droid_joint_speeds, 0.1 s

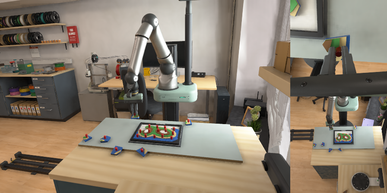R joints 19 30 -6 125 7 26 -38, 415 -167 86, 0 0 -100, 13 -99 0, 10. Torso joints 594. Base. Camera 1441 170 544, -92 -24 -31, -23 97 -6

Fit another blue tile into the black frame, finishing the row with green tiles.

[-0.70, 0.28, -0.29, -0.51, 0.30, 0.26, 0.38, 1.00, -0.005, 0.000, 0.000, 0.00]
